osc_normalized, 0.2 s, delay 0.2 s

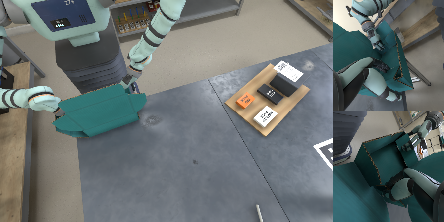R 456 -78 800, 26 -17 -95, -3 98 -19, 0, tips 13 32 104, 18 42 105, 5 43 104. L 375 133 815, 3 -6 -100, -48 88 -7, 66, tips 12 0 104, 18 -79 106, 4 -80 105. Base. Camera 868 176 1483, -46 14 -88, 31 95 -2

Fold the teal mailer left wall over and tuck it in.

[0.000, 0.000, 0.000, 0.000, 0.000, 0.000, 1.00, 0.000, 0.000, 0.000, 0.000, 0.000, 0.000, 0.000, 0.000, 0.000, -0.019, -0.008, 0.009, -0.002, -0.001, 0.029, -0.63, 0.000, 0.000, 0.000, 0.000, 0.000, 0.000, 0.001, 0.006, -0.001, 0.000, 0.000, 0.000]
